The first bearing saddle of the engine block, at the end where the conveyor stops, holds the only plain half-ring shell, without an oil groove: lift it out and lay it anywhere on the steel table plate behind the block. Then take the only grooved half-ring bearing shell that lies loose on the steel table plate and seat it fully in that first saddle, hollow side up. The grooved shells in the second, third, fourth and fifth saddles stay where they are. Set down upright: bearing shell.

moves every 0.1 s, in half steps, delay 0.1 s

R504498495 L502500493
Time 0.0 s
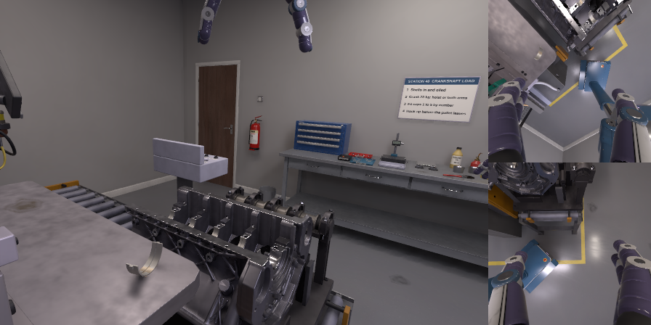C513 R667539408464590525551497586126t500425646i512574647m488574647e713449319 L505475346500600498598501520126t500575645i512426647m488426647e543452279

L502506499502502499500
L502524513503508498500t500499500i500501500m500501500
L501550532506514495500t500497501i500503501m500503501
L501568544509520496500t500490504i500508503m500508503
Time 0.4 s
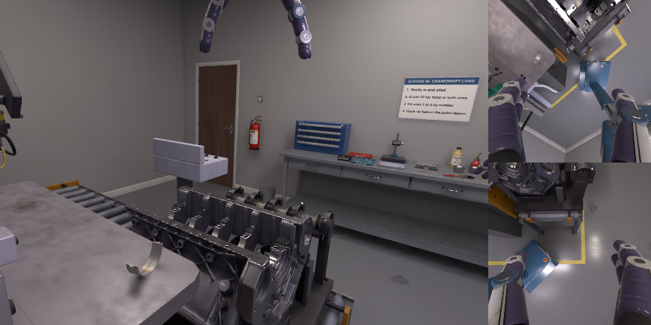C513 R668539408464590525551497586126t500425646i512574647m488574647e713449319 L505478349501600499599499517126t500574646i512427647m488427647e542452279

L501582554514524495500t500495501i500504501m500504501
L502584556514526495500t500486504i500511503m500511503
L504586555515526494500t500501497i500500498m500500498
R505498494 L505590554515526494500t500501499i500499499m500499499
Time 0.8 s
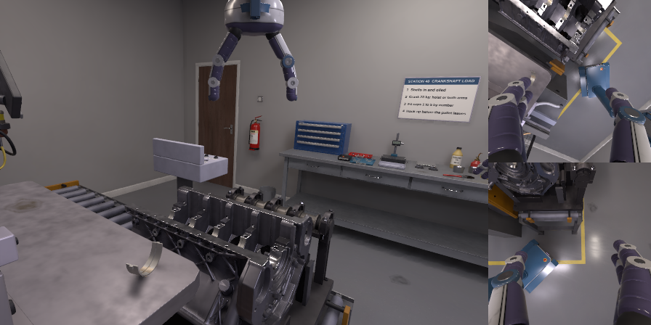C513 R667539408464590525551497586126t500425646i512574647m488574647e713449319 L505494361505600506600495498111t500564649i512435649m488435649e539454281

L506588551516524495500t500493501i500505501m500505501
L508590551516522495500t500499500i500501500m500501500
L509592548516522495500t500490501i500508501m500508501
L512596546518522494500t500502497i500498498m500498498
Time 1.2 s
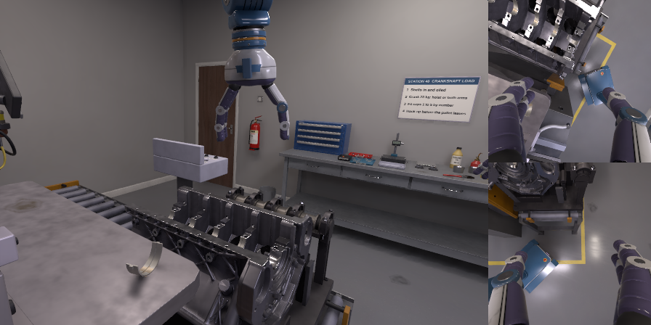C513 R667539408464590525551497586126t500425646i512574647m488574647e713449319 L507513374511598515598492480108t500562648i512437649m488437649e534458284

L511596542518520494500t500502497i500499498m500499498
L512598539518520494500t500503498i500499498m500499498
L511598534518518497500t500500499i500502499m500502499
L514598532518516497500t500497500i500501500m500501500
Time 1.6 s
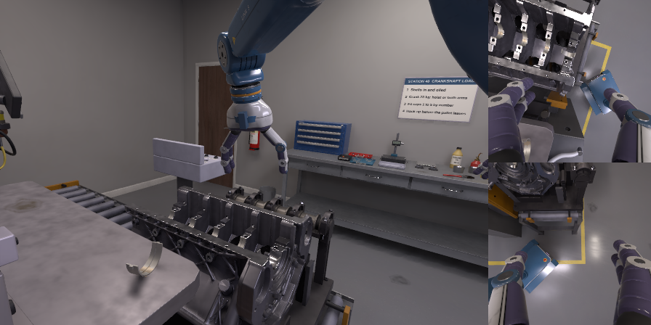C513 R667539408464590525551497586126t500425646i512574647m488574647e713449319 L510533384518595524593491464107t500562646i512438647m488438647e530463289

L514602529518516497500t500486501i500509501m500509501
L514604525518514497500t500496500i500504500m500504500
L511602522517512500500i500503499m500503499
L512604519517512500500t500503499i500502499m500502499
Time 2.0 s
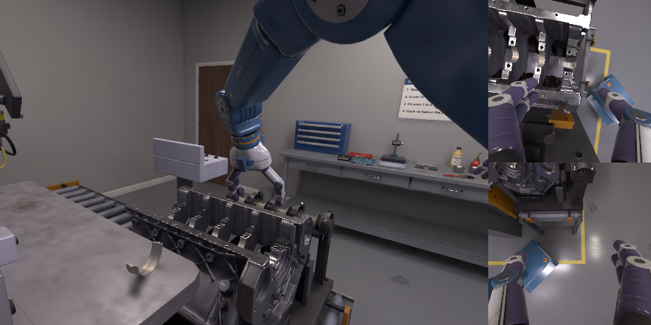C513 R668539408464590525551497586126t500425646i512574647m488574647e713449319 L513555392524592532588494453093t500554646i512444647m488444647e526469295

L511600514516510498500
L512600513514506499500t500498500i500504500m500504500
L511594514512504499500t500488501i500510501m500510501
L511586514510502497500t500499500i500501500m500501500
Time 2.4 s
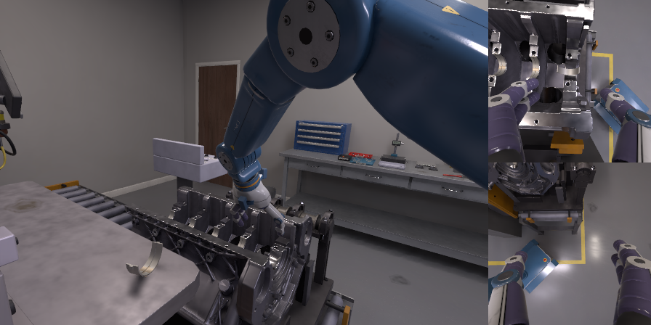C513 R667539408464590525551497586126t500425646i512574647m488574647e713449319 L516576398527588540584498447091t500555646i512447647m488447647e523478304

L511572512509500498500i500498500m500498500
L508554507507498500500
L503532500504498499500
hold
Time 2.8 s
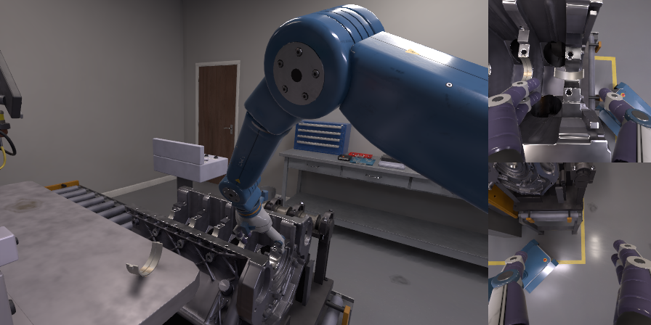C513 R667539408464590525551497586126t500425646i512574647m488574647e713449319 L518590402529585544584500446090t500555646i512447647m488447647e523485313

Li500499500m500499500
L498496491500500500500
hold
hold
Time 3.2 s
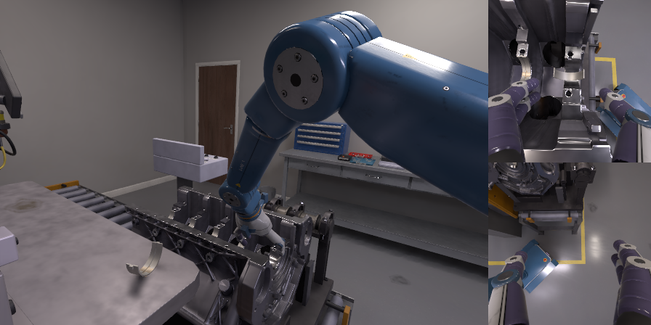C513 R667539408464590525551497586126t500425646i512574647m488574647e713449319 L518591402529585545584500446091t500555646i512446647m488446647e523486313

L500504500
L506518508
L510532517
L515540524t500499500i500501500m500501500
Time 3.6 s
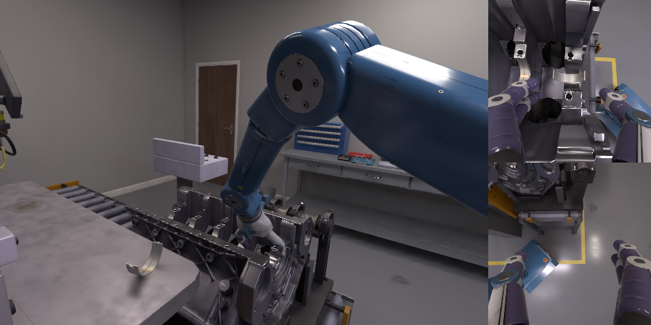C513 R667539408464590525551497586126t500425646i512574647m488574647e713449319 L519593404529585544584500446091t500555646i512446647m488446647e525487316

L516542525t500496500i500502500m500502500
L516540521t500487500i500509500m500509500
L512534513t500494500i500504500m500504500
L509526508t500487499i500511500m500511500
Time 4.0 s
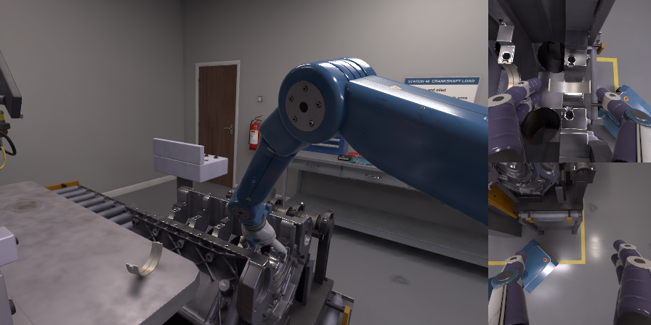C513 R667539408464590525551497586126t500425646i512574647m488574647e713449319 L523603410529585544584499445079t500547646i512451647m488451647e530494325

L504514502t500506500i500498500m500498500
L500504497t500507500i500496500m500496500
hold
Lt500501500i500501500m500501500
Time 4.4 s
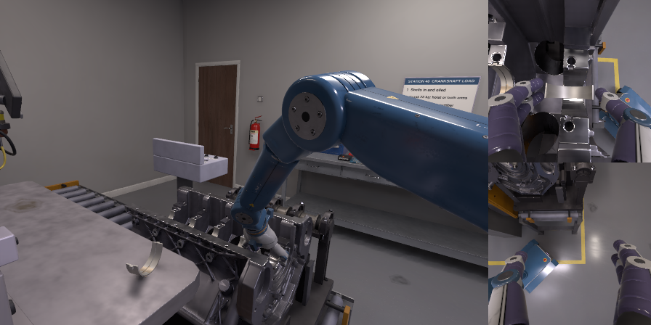C513 R667539408464590525551497586126t500425646i512574647m488574647e713449319 L524606411529585544584499446081t500550646i512451647m488451647e531497328

Lt500494500i500511500m500511500
hold
Li500504500m500504500
Lt500493500i500503500m500503500
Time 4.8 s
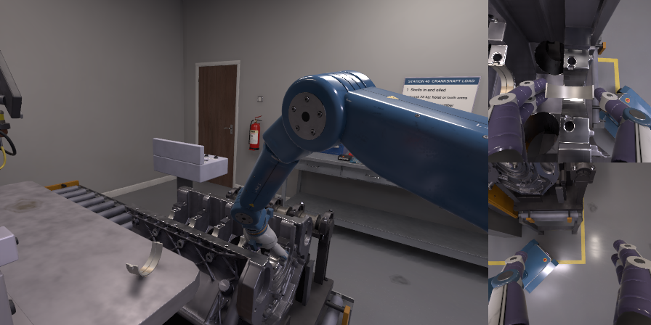C513 R667539408464590525551497586126t500425646i512574647m488574647e713449319 L524606411529585544584500446069t500546646i512459647m488459647e531497328

Lt500495500i500506499m500506499
Lt500499500i500502500m500502500
Lt500496500i500504500m500503500
Lt500488498i500508499m500506499
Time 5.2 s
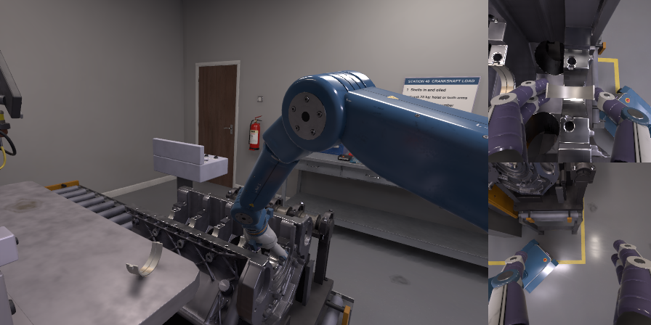C513 R667539408464590525551497586126t500425646i512574647m488574647e713449319 L524606411529585544584500446064t500543646i512460647m488462647e531497328

Lt500482497i500513498m500511498
Lt500486498i500511499m500509499
Lt500489499
Lt500492499i500508499m500506499
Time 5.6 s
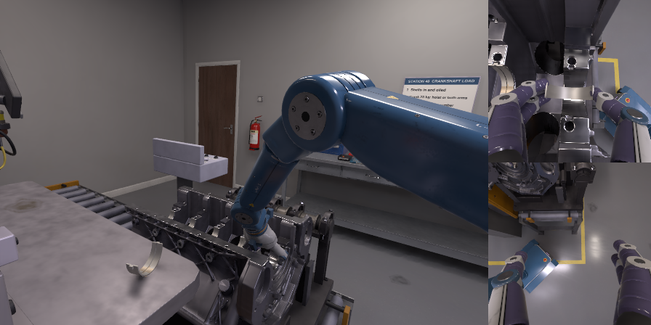C513 R667539408464590525551497586126t500425646i512574647m488574647e713449319 L524606411529585544584500446060t500540645i512461647m488464646e531497328

Lt500494500i500507500m500504500
Lt500495500i500505500m500502500
Lt500496500i500504500
L498496491t500497500m500501500
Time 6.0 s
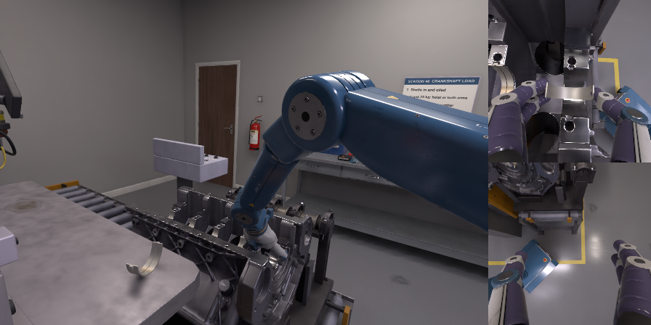C513 R667539408464590525551497586126t500425646i512574647m488574647e713449319 L524606411529585544584500446062t500541646i512461647m488463647e531497328

hold
hold
L498494494t500494499i500505499m500503499
L495476494500496500500i500506499
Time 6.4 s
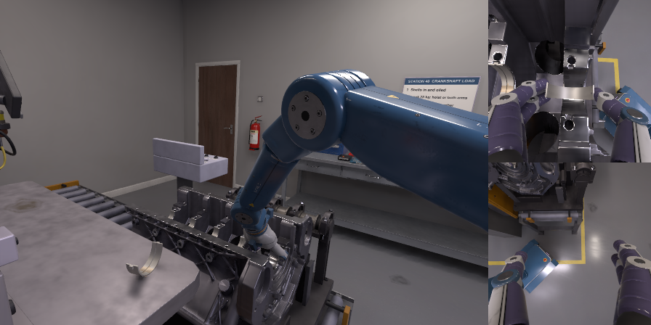C513 R667539408464590525551497586126t500425646i512574647m488574647e713449319 L524605411529585544584500446062t500541646i512461647m488463647e531497328

L494452492501492502500
L491424492501490502500m500503500
L486408488500486500500t500495500i500505500
L472400483500480500500i500504500m500502501
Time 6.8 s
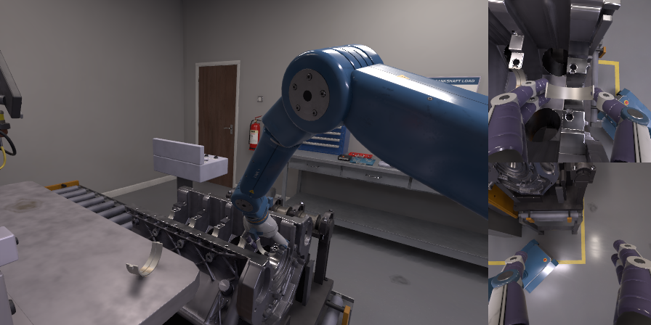C513 R667539408464590524551497586126t500425646i512574647m488574647e713449319 L523594411526585546587500450062t500541645i512461647m488463646e530490324

L460402477498474501500t500496500m500502500
L442412469498468501500
L430428460498464501500
L424446455500462500500
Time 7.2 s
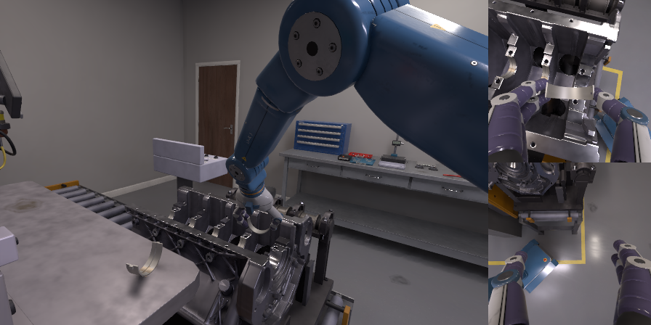C513 R668539408464590524551497586126t500425646i512574647m488574647e713449319 L514576407517584551595500468062t500541646i512460647m488463647e527479311

L422456453498460501500
L420460450498458501500
L420462450498458501500
L423464450498460504500
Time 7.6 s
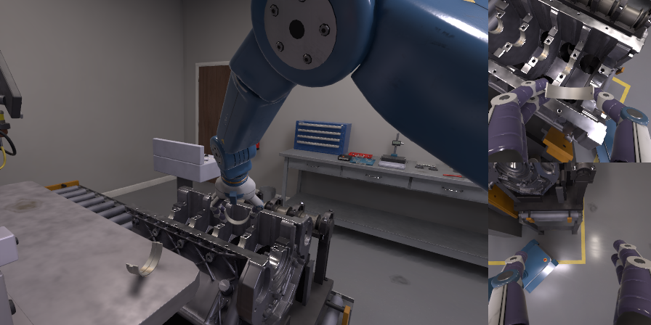C513 R667539408464590524551497586126t500425646i512574647m488574647e713449319 L498567400503584555600500494062t500541646i512460647m488463647e519477297

L423462448498460504500
L423462448498458501500
L426466448498458501500
L424466449498458501500
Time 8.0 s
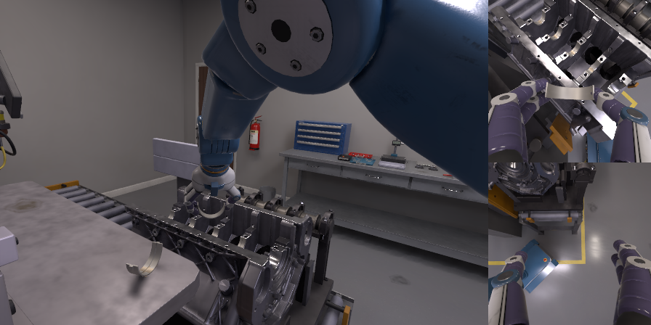C513 R667539408464590524551497586126t500425646i512574647m488574647e713449319 L482560393487583554598500522062t500541646i512460647m488463647e514479286

L423468448498458501500
L421472444498458501500
L418474441498458501500
L416478438500458500500
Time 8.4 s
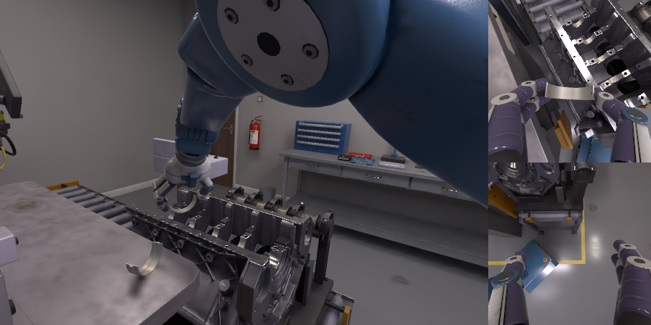C513 R667539408464590524551497586126t500425646i512574647m488574647e713449319 L465554385472583548587501549062t500541646i512460647m488463647e511482280

L413482438501458502500
L411490434500460503500
L410498430498460501500
L417508432498462501500
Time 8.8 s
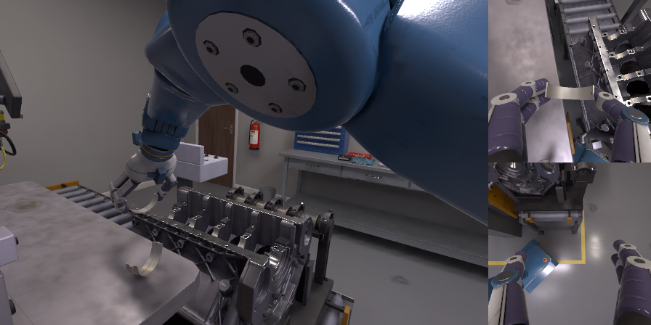C513 R667539408464590525551497586126t500425646i512574647m488574647e713449319 L446551375460582540570500571062t500541646i512460647m488463647e509485277

L422514436498466501500
L448526451498476501500
L478530467498486501500
L498520477
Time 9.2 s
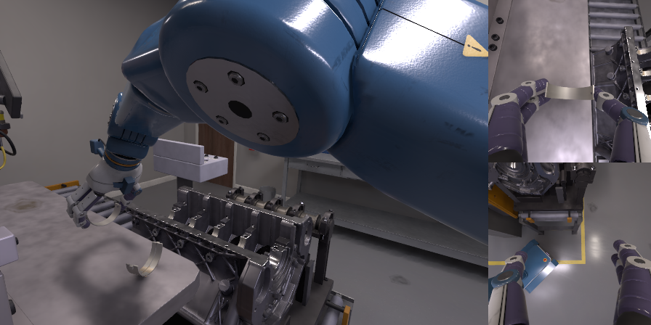C513 R667539408464590525551497586126t500425646i512574647m488574647e713449319 L431555367453582531555500584062t500541646i512460647m488463647e508489279

hold
hold
hold
hold
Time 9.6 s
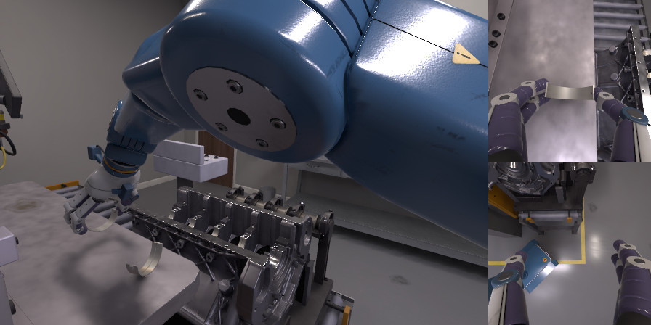C513 R668539408464590525551497586126t500425646i512574647m488574647e713449319 L431557367452582530554501584062t500541646i512460647m488463647e507490280

hold
L507498482
hold
L508498481
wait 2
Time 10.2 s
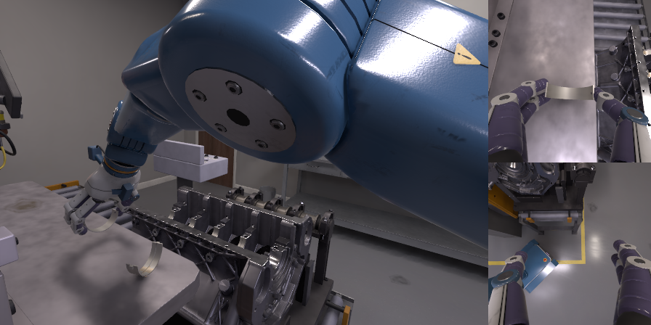C513 R667539408464590525551497586126t500425646i512574647m488574647e713449319 L431557367452582530554501584062t500541646i512460647m488463647e507490280

hold
L508506484
L508516484
L507522482
L507518482t500497500i500504500m500501500
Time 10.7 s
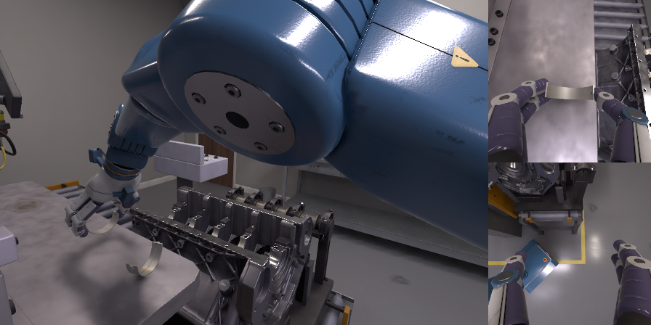C513 R667539408464590525551497586126t500425646i512574647m488574647e713449319 L431559367452582530554501584062t500541646i512460647m488463647e507491280

L507510482t500499500i500501500
Lt500501500i500499500m500499500
L507498482t500503500i500497500m500496500
Lt500505500i500495500m500494500
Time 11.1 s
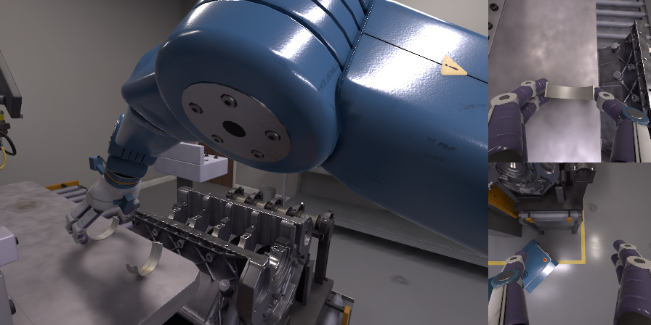C513 R667539408464590525551497586126t500425646i512574647m488574647e713449319 L431562367452582530554501584063t500542646i512460647m488463647e507492281

Lt500507500i500493500m500491500
Lt500504500i500495500
hold
hold
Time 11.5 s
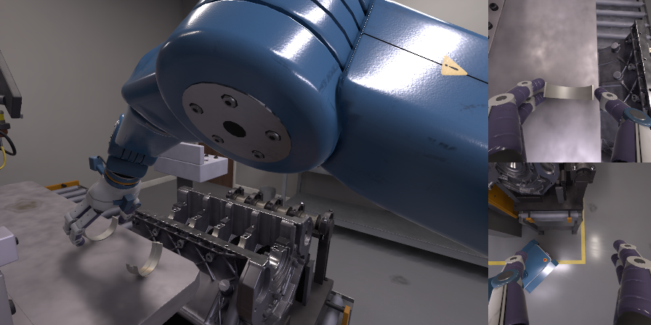C513 R667539408464590525551497586126t500425646i512574647m488574647e713449319 L431562367452582530554501584076t500548646i512454647m488455647e507492281

hold
L512476479t500503500i500497500m500497500
L520454473t500506500i500494500m500494500
L535440464497496492500t500507500i500493500m500493500
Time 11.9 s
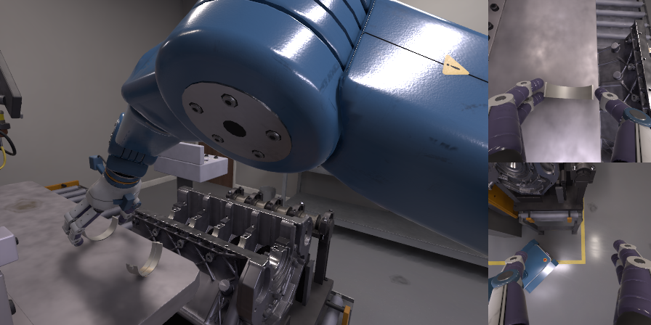C513 R667539408464590525551497586126t500425646i512574647m488574647e713449319 L431561366452582530554501584078t500548646i512453647m488453647e507491280

L547438452494492485500
L556452445489486476500
L560472443486484471500
L561488444485482466500
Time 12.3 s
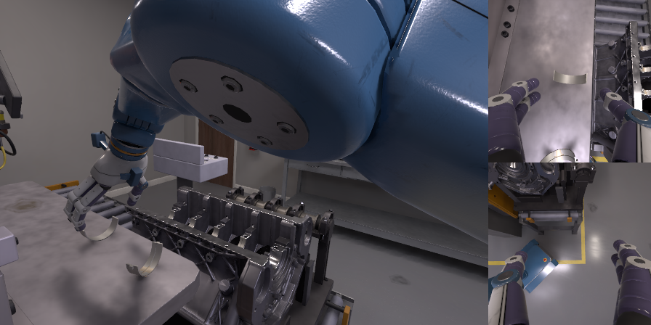C513 R668539408464590525551497586126t500425646i512574647m488574647e713449319 L439550361458587525550499587091t500555646i512446647m488447647e507488272

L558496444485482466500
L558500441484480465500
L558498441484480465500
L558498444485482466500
